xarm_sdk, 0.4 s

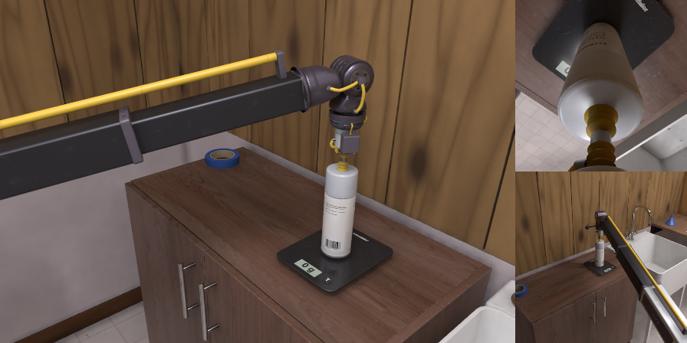R 234 -1013 1078, 0 0 -100, 0 -100 0, 0. Camera -549 -760 1461, 90 -9 -43, -11 -99 -1
arm.set_servo_cartesian([234.3, -1012.7, 1077.6, -179.9, 0.1, 0.0])
arm.set_gripper_position(0)

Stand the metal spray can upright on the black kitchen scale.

arm.set_servo_cartesian([234.5, -1012.6, 1072.2, -180.0, 0.0, 0.0])
